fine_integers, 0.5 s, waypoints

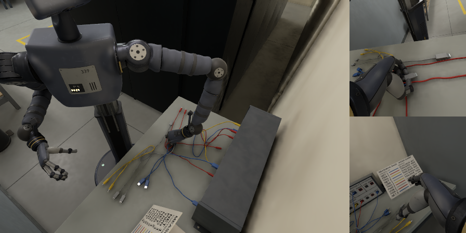R 315 -116 242, 22 86 -46, 97 -14 20, 96, tips 15 -12 123, 21 106 124, 4 106 125, -13 107 122, -28 104 102. L 146 368 7, -20 3 -98, 18 98 0, 4, tips 18 -33 107, 19 -60 109, 7 -44 70, -10 -40 62, -21 -39 56. Base. Camera 749 209 979, -62 16 -77, 22 98 3
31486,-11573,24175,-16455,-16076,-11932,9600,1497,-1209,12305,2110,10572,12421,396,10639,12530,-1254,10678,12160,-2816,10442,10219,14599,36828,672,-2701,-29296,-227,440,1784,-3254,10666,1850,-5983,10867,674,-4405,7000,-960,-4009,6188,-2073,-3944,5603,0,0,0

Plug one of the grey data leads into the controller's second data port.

31479,-11572,24176,-16456,-16076,-11933,9600,1492,-1200,12307,2112,10562,12425,393,10631,12533,-1256,10666,12164,-2816,10434,10224,14571,36882,3893,-3187,-28997,-269,0,2078,-5714,9041,2347,-3568,9053,675,-4410,6416,-957,-4009,5795,-2113,-4056,5194,0,0,2
